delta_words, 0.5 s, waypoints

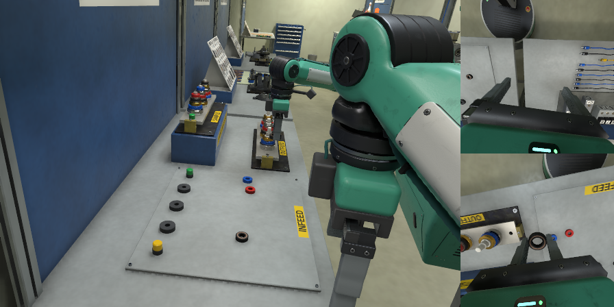R 175 381 1052, 0 100 -1, -8 -1 -100, 37. L 133 243 293, 0 100 1, -24 1 -97, 110. Camera 537, 3 40 92, 100 -7 0

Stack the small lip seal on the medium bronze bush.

R left 1 away 153 tipaway 1 close 10 L right 0
